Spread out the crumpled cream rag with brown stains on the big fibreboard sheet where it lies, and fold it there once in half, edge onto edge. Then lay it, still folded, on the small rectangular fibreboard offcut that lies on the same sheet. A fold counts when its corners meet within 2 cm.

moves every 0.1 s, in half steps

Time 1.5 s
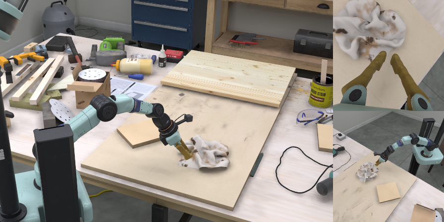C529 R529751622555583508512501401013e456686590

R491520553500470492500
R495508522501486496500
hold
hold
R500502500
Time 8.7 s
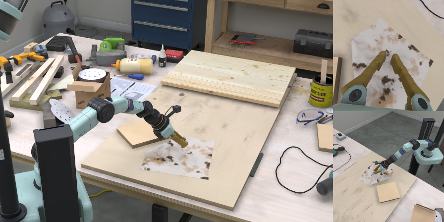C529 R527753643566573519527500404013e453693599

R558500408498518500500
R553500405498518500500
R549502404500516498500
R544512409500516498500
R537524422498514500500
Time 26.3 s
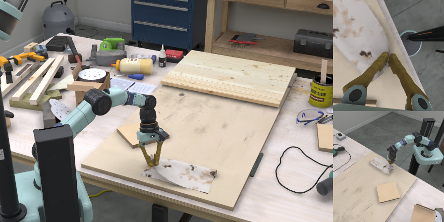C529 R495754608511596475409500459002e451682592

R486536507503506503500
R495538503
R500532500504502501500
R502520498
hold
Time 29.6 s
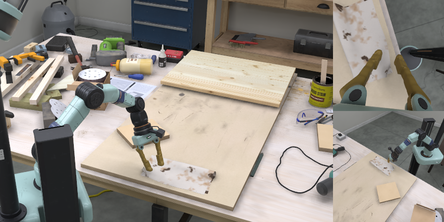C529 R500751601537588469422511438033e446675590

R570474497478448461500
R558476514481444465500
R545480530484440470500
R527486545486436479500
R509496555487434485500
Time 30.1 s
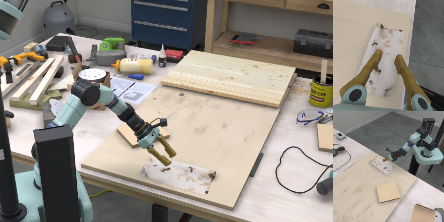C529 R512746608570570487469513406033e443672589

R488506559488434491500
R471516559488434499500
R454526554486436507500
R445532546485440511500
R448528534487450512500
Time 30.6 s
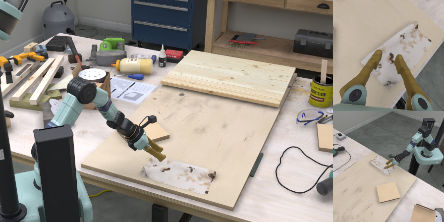C529 R503751621568571517521502402033e440670588

R461522522492464510500
R479514512495480505500
R493506505
hold
hold
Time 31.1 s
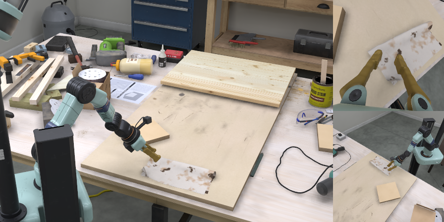C529 R498754624562575524538499407033e440669587

R500510480499504506476
R499522459498508510500
R493532454495508513500
R486538460495506515500
R478530469495504513500
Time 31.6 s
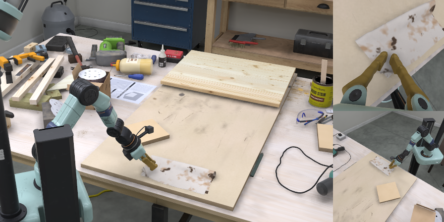C529 R496761615555582519533500406008e442670586

R470518475496502507500
R466508478497500505500
R465504480
R467502481499500504500
R471496484
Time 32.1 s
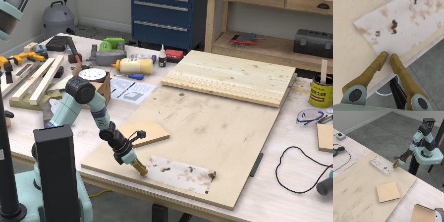C529 R487762609551584518533500405008e440668584

R485476493500500500500
R503460507501500494500
R526466530502500488500
R549478549505500487500
R552488554505500487500
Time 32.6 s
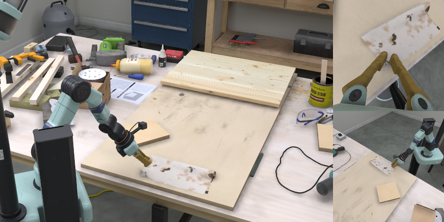C529 R493755616558579520533500405008e437666583

R545490546504500489500
R527492526504500493500
hold
hold
hold
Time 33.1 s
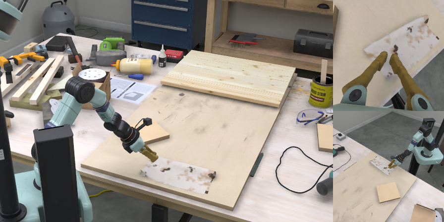C529 R497754620561576521532500405008e439668586

R504508501500498498524
R505518503501494496500
R503530503
R502538500500496498500
R502536500
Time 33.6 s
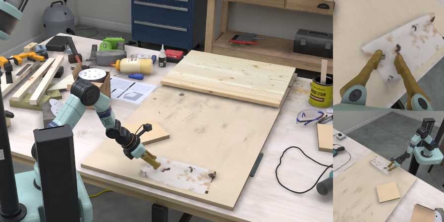C529 R498761620562575523536499407032e443672589

R500526500
R500514500
hold
hold
R500506500500500502476
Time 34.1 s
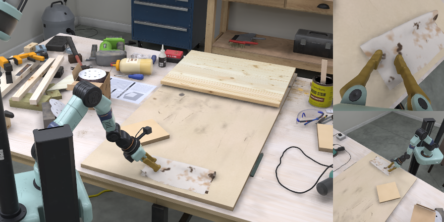C529 R498763621562574524536500407031e444674590

hold
hold
hold
hold
R500506500
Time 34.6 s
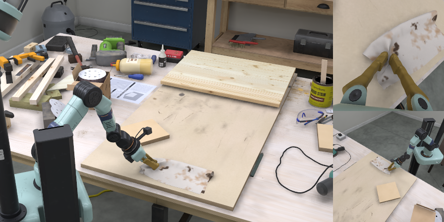C529 R498763620562575524536500407005e444674590

R500504500498500500497
hold
R500502502500500502505
hold
hold
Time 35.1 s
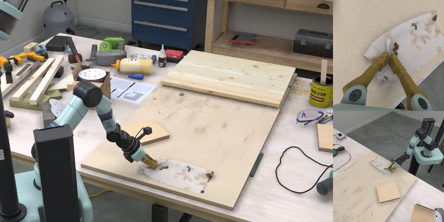C529 R498763621562575524536500407003e444674590

hold
hold
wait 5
R500504500500500500497
hold
hold
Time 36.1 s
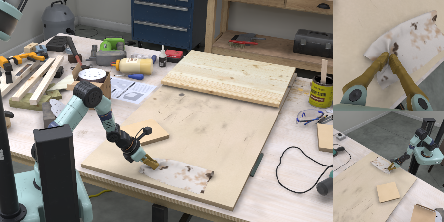C529 R498763621562575524536500407002e444674590

R500502500498500500505
hold
hold
R500502500500500502500
R500504500500500502497
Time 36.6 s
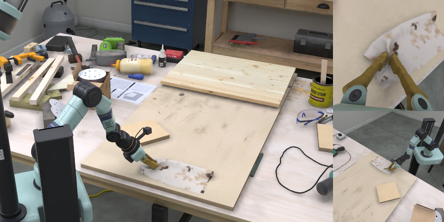C529 R498763620562575524536500407004e444674590

hold
hold
R502504500500500500507
R502502500500500500510
hold
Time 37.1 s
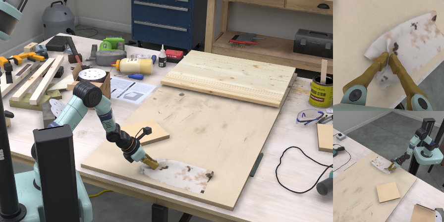C529 R498763620562575524536500407002e444674590

hold
R500502500500500500497
R500504500500500502494
hold
hold
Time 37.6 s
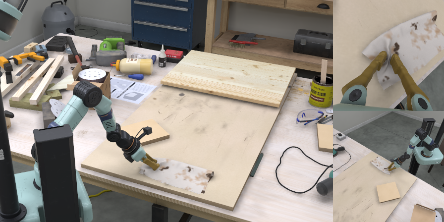C529 R498763620562575524536500407011e444674590

hold
hold
hold
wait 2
R501488506
R503474513500502500500
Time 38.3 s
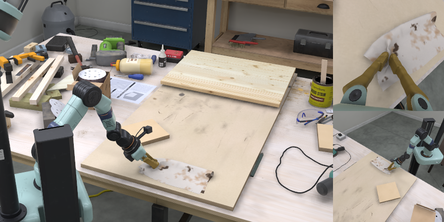C529 R498761621562575524536500407002e444673590

R506466522
R507466526500504500500
R504478519
hold
hold
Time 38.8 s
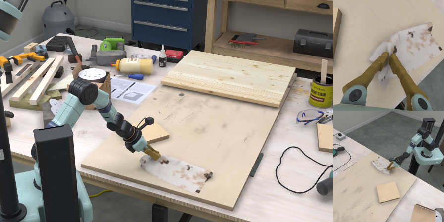C529 R499756625562575522534500406002e441671589

R500500500
hold
hold
hold
hold
hold
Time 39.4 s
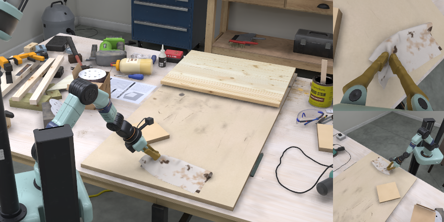C529 R499756625562575522534500406002e441671590

hold
hold
hold
hold
hold
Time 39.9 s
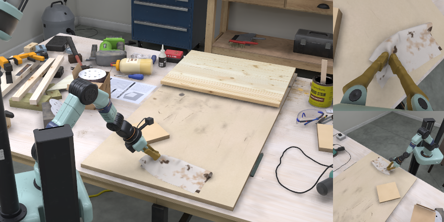C529 R499756625562575522534500406002e441671590

hold
hold
hold
hold
hold
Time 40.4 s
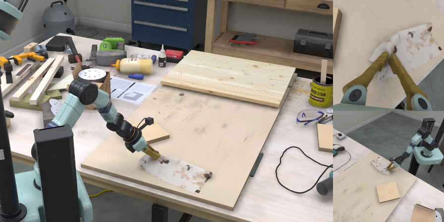C529 R499756625562575522534500406002e441671590

hold
hold
hold
hold
hold
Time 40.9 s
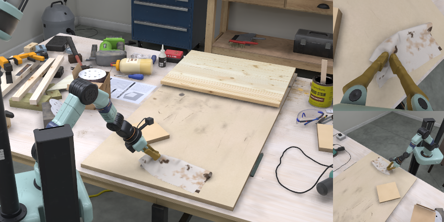C529 R499756626562575522534500406002e441671590

hold
hold
hold
hold
hold
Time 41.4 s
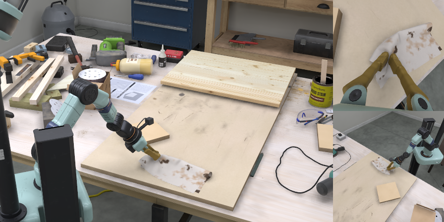C529 R499756625562575522534500406002e441671590

hold
hold
hold
hold
hold
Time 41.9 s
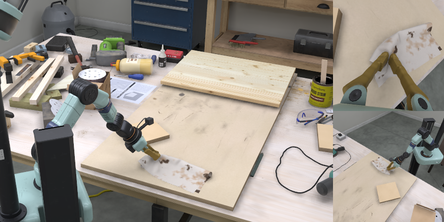C529 R499756625562575522534500406002e441671590

hold
hold
hold
hold
hold
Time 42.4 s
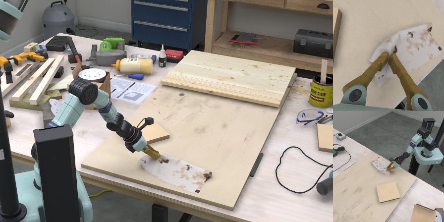C529 R499756625562575522534500406002e441671590

hold
hold
hold
hold
R511492523
R523484546500500498500
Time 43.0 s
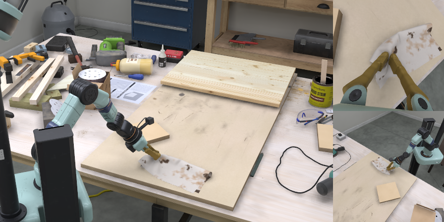C529 R500755627562575522534500406003e441672590

R528478561500502498500
R529472565500502498500
R524466569500500498500
R518462567501498496500
R513458566503492495500
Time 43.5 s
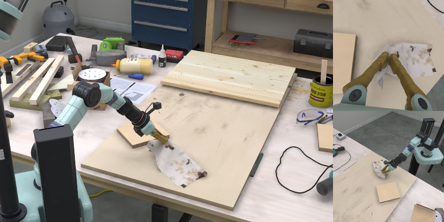C529 R507748644564574521533499406003e442678597

R509452565506488491500
R505448564506486491500
R501446562504486491500
R495450562504484489500
R490454565506484489500
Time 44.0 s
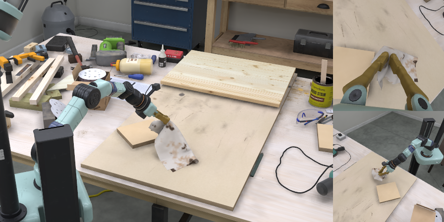C529 R507735661566568532544499410002e441682601

R484460568508484490500
R475466568508482490500
R467478567506480489500
R460488565506480489500
R450502561506480491500
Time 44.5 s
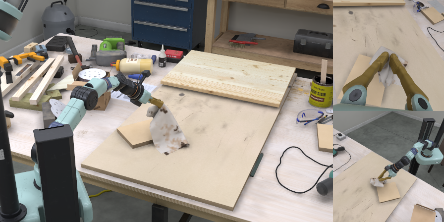C529 R500727678566560546558499418003e438686606

R444516553505482495500
R442528541500484502500
R440538530494484507500
R440546524492484509500
R439550518492486509500
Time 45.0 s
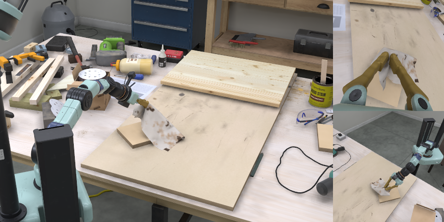C529 R484735689557561554569499428002e433689610

R442552512492488510500
R443554508492490510500
R444558504492492509500
R449558501492494509500
R453554500492494509500
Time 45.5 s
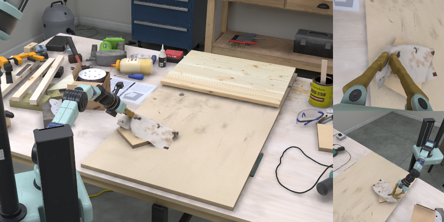C529 R470749691549569554575499433002e429693613

R459546500492494507500
R476528499
hold
R498500500
hold
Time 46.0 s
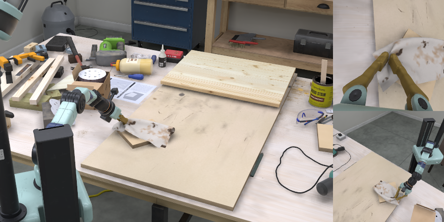C529 R463757691545572553577499436003e427695614

R500500500
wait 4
R500500500500500500527
hold
hold
hold
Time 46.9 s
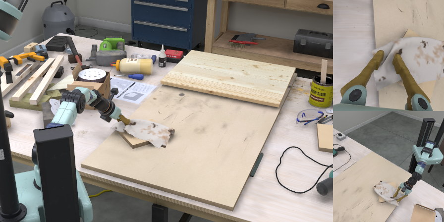C529 R463757691545573553577499436029e427695614

hold
hold
hold
hold
hold
R500478500
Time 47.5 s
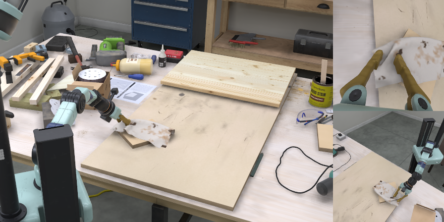C529 R463756691545573552577499436030e427695614

R505456497
R525450479498506502500
R550456457496512501500
R572476440494514501500
R583498428492516500500
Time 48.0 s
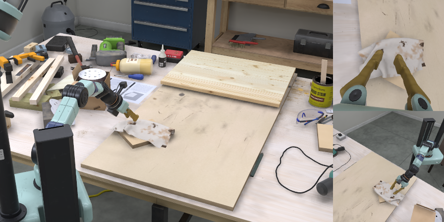C529 R475746681548575546571498430030e430686609

R583508419491520502500
R578510414491520502500
R571510409491520502500
R564512409491518502500
R558520418493516503500
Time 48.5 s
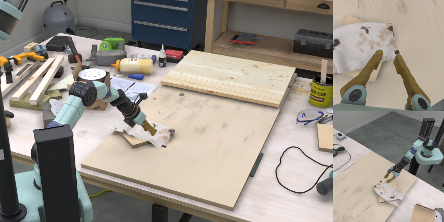C529 R494749658552579533559495420030e439680601

R551532433494514501500
R538542455
R526542475
R514526491
R505510497
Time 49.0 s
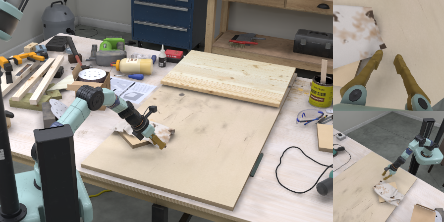C529 R502758650553579529555493417030e444682599

R500502500500500500500
hold
hold
R514512509
R525522516
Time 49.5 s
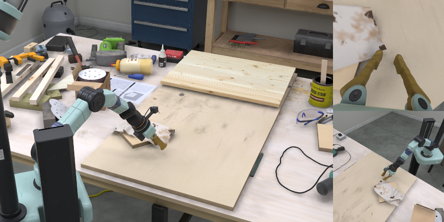C529 R504759651553579529555493417030e445684600

R522528513
R513524505
R513512497
R516506491
R524506491
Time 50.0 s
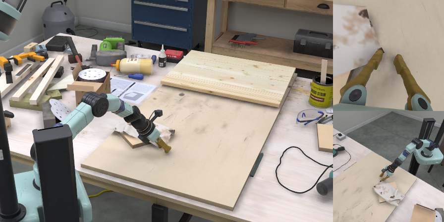C529 R507763651553579530556494417030e448689601

R528506492
hold
R509506498
hold
hold
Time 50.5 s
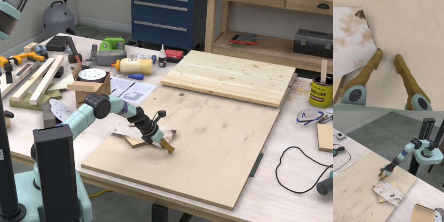C529 R510763650553579530556494417030e450690600

R509506504
R512506509
R510506508
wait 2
R502506500
R502504500
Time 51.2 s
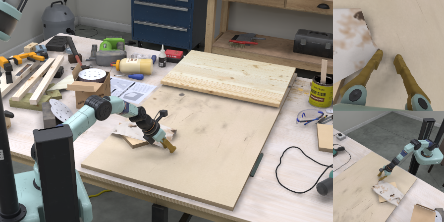C529 R512763651553579530556494417029e450692601

R498490498
R493474492
R479452481
R459440471
R433450469502502500500
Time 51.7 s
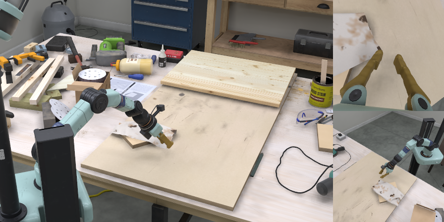C529 R507754648553579530556493417030e446682597

R409470475505504503500
R396488480505504503500
R392498481505502503500
R389504485505502503500
R388510488504500501500
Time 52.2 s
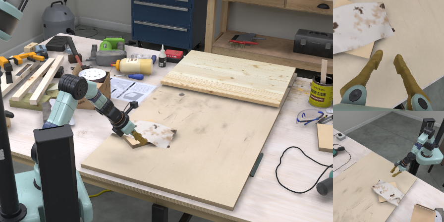C529 R481749642553578533554499416030e431668591

R389518495502498498500
R391524501502496498500
R394526506502496500500
R396526507502494500500
R413522504
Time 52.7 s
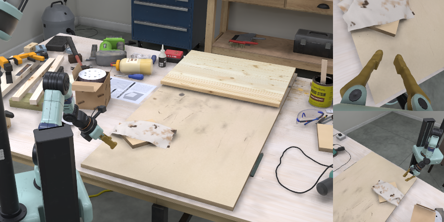C529 R452754643555575537556500417030e418667593

R434518502500496500500
R463510502500498500500
R487504501
hold
hold
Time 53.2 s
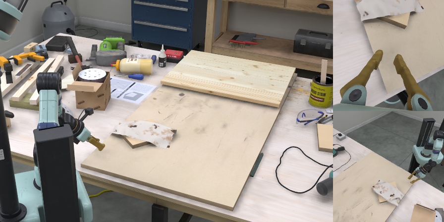C529 R443756643555575537557499418030e413668595

R489502522502498498500
R478506546503496497500
R470508565503496495500
R468508573505496495500
R465506576508496493500
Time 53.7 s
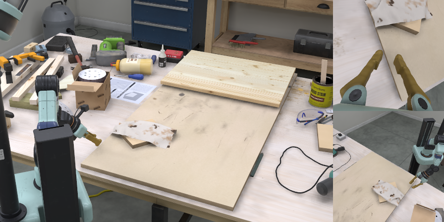C529 R438758655556572540559499419030e410674602

R465506578508494493500
R465506580506494493500
R465506578506494493500
R469506569505494495500
R474504556507494497500
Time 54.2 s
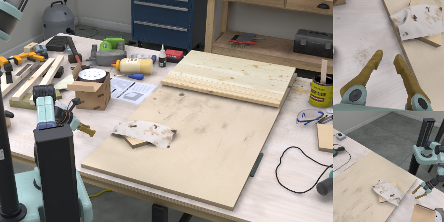C529 R429760675559567545561499421030e404688611

R485502534
R494500511502498498500
hold
hold
R505496495492492490500
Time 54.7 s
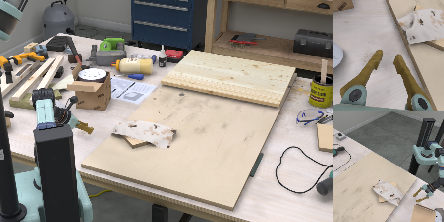C529 R427760679559565547563499422030e403691612

R508492490482486480500
R512488482474480470500
R515486479469476463500
R515486477468474460500
R515486477466474460500
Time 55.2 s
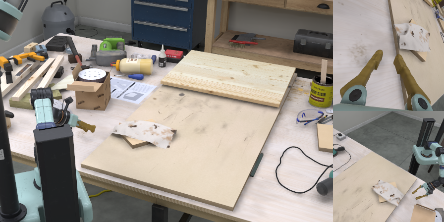C529 R430757675567559545571468437030e401690611

R515488477466474460500
R513492478466474460500
R512496480466474460500
R512498482466476460500
R512502482466476460500
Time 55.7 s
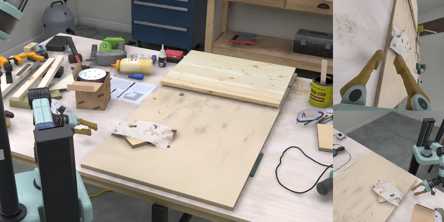C529 R434755669576545546560424475030e400690610

R512506482468474460500
R512510484467474462500
R509512486467476462500
R506512489472480468500
R506510491479484475500
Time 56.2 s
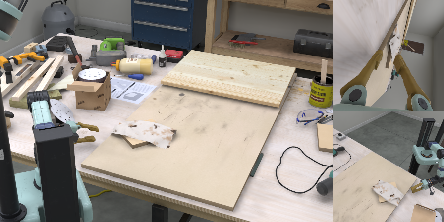C529 R436758665579533552532406511030e398693612

R503504495487490485500
hold
hold
hold
R500478498502502502530
